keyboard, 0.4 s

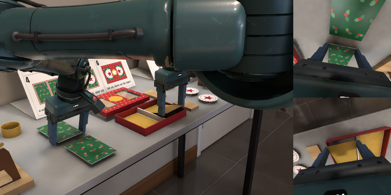R 73 360 822, -1 100 0, -70 -1 -71, 81. L -211 381 697, -19 96 18, -69 0 -73, 79. Base. Camera 398, 0 37 93, 100 1 0

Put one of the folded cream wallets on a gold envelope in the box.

R> z15 L> x7
